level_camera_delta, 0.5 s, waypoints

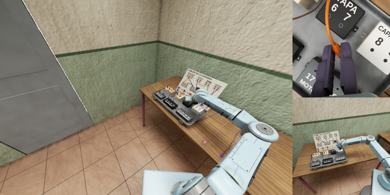R 413 591 653, 11 79 60, 99 -4 -14, 9. Base. Camera 740, 0 65 76, 100 0 0

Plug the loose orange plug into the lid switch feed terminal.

R501498553542524493491 B500500500
